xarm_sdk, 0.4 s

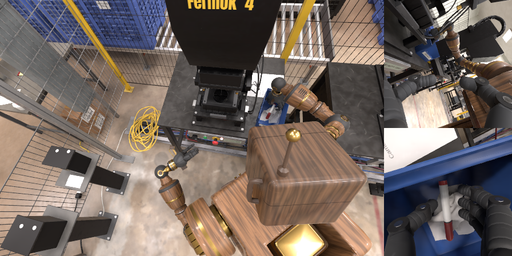R 413 -548 55, -9 -17 -98, -92 -37 15, 32, tips 0 -26 145, 23 24 146, 0 24 146, -23 24 146. L 406 58 194, -6 -99 10, -45 11 89, 33, tips 0 26 129, 23 -102 129, 0 -25 131, -23 -102 129. Camera 102 169 1161, 40 -14 -90, -54 -83 -11
right.set_servo_cartesian([413.1, -547.7, 55.2, 171.4, -7.2, -66.6])
right.set_gripper_position(217)
right.move_thumb(0.0, -25.9, 144.7)
right.move_index(23.0, 24.2, 146.2)
right.move_middle(0.0, 24.0, 146.3)
right.move_ring(-23.0, 24.2, 146.4)
left.set_servo_cartesian([406.3, 58.1, 194.2, 83.8, -26.8, -0.8])
left.set_gripper_position(221)
left.move_thumb(0.0, 26.0, 129.0)
left.move_index(23.0, -102.3, 129.5)
left.move_middle(0.0, -24.5, 130.6)
left.move_ring(-23.0, -102.4, 129.3)

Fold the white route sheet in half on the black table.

right.set_servo_cartesian([415.7, -542.5, 117.6, 171.4, -7.2, -66.7])
right.set_gripper_position(219)
right.move_thumb(0.0, -26.1, 144.7)
right.move_index(23.0, 24.3, 146.1)
right.move_middle(0.0, 24.7, 146.2)
right.move_ring(-23.0, 24.3, 146.3)
left.set_servo_cartesian([406.3, 58.2, 194.2, 83.8, -26.8, -0.8])
left.set_gripper_position(222)
left.move_thumb(0.0, 25.9, 129.1)
left.move_index(23.0, -102.8, 129.3)
left.move_middle(0.0, -24.4, 130.4)
left.move_ring(-23.0, -101.7, 129.6)
